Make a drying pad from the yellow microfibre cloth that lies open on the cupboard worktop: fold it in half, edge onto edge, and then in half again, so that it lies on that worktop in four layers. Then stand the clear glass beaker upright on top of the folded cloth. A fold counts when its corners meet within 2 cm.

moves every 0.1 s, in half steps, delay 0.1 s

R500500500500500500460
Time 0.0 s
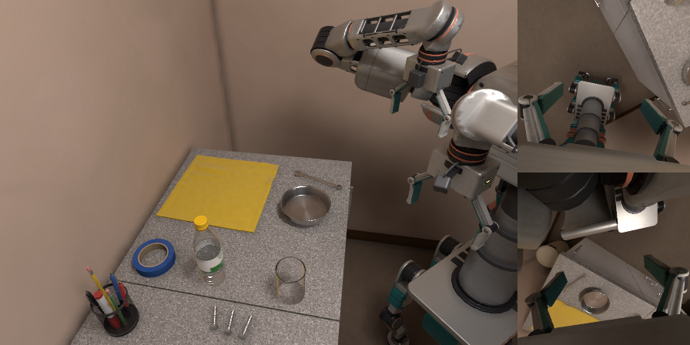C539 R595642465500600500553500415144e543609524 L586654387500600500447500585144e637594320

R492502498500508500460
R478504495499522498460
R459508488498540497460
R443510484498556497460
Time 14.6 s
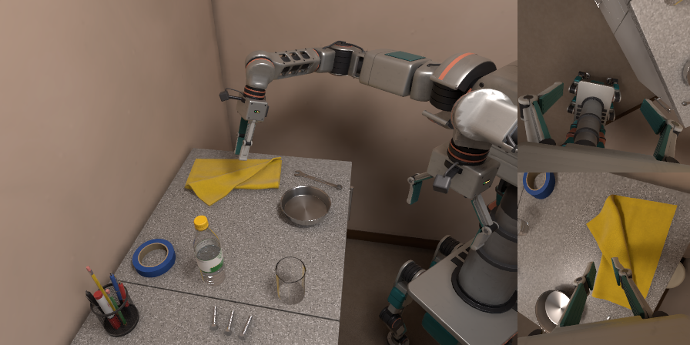C539 R468674484472593475457512590034e554631549 L585654387500600500447500585144e637594320

R407512424516462514500
R420512435513468513500
R436510448511476510500
R458506468507484507500
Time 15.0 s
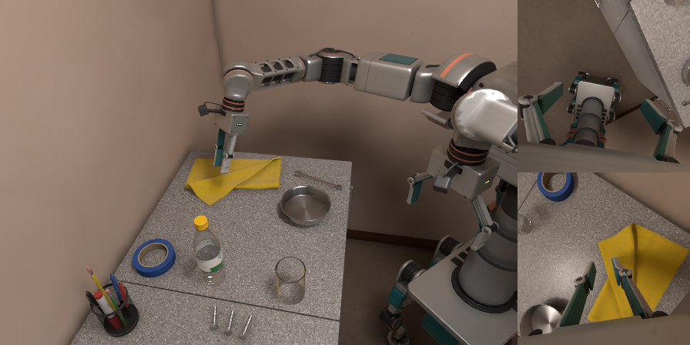C539 R455676473471593476441502580034e544630533 L585654387500600500447500585144e637594320

hold
hold
hold
hold
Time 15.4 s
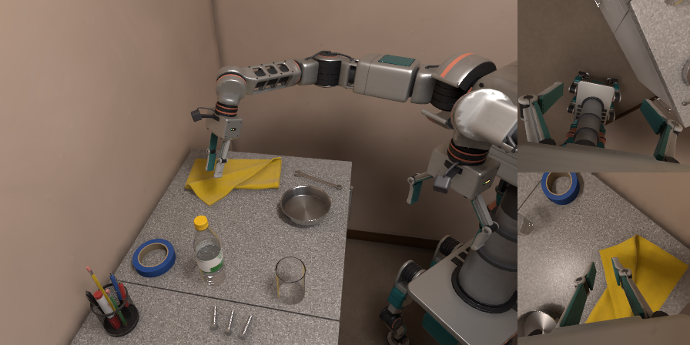C539 R452676471471593477438500578034e542630529 L586654387500600500447500585144e637594320

R495520496
R491540489500498500500
R485564481500494500500
R480580477500492500500
R480588477
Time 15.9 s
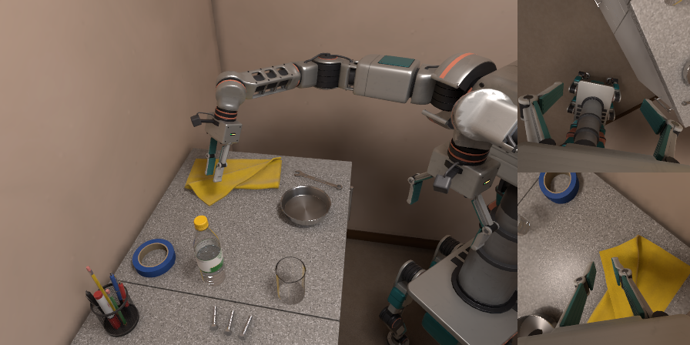C539 R451682469471593476436500577034e541633527 L585654387500600500447500585144e637594320

R482588479498494501500
R485578484
R490564488
R494548494
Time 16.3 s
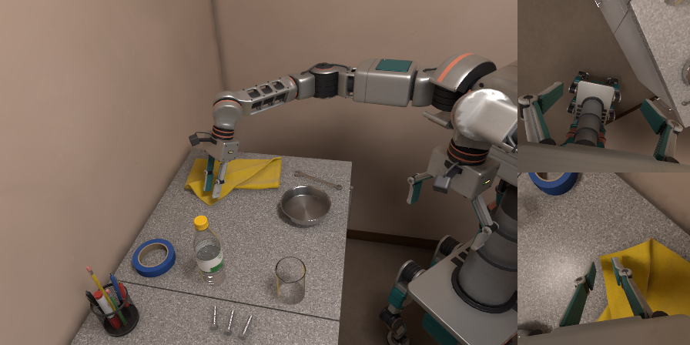C539 R448696466472593475434500575034e540638523 L585654387500600500447500585144e637594320

R496532498501500502500
R500520500
hold
hold
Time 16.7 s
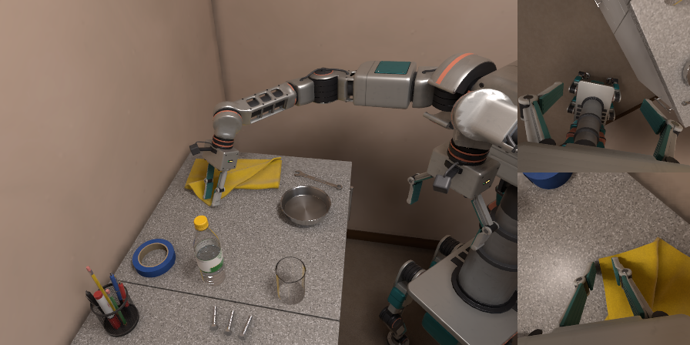C539 R447700465471592475434500575034e540640523 L586653387500600500447500585144e637594320

hold
R500506500499500498466
hold
hold
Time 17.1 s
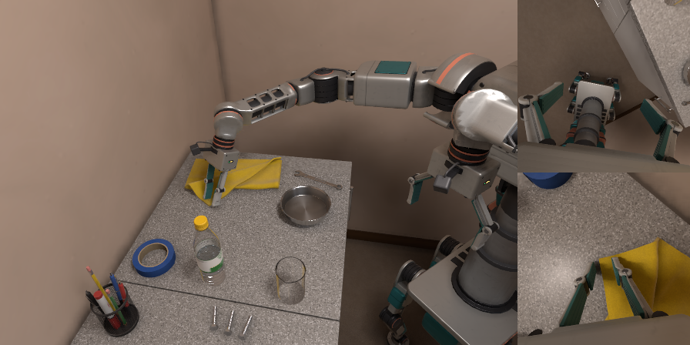C539 R447700465471592475434499575025e540640523 L586654387500600500447500585144e637594320

hold
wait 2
R500504500
hold
hold
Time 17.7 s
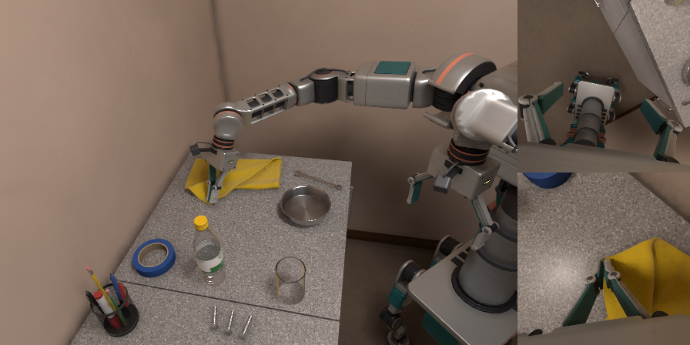C539 R447701465471592475434500575003e540640523 L586654387500600500447500585144e637594320

R500482507500504500500
R496460517498510501500
R492432531495516503500
R489414545490522504500
R484414560487528506500
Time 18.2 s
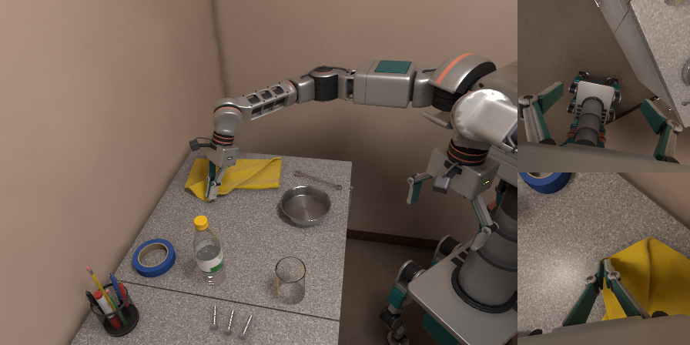C539 R447695468469592475438500578003e541637526 L585654387500600500447500585144e637594320

R480422572485534507500
R477438579485538510500
R475450583485538510500
R476464582485538510500
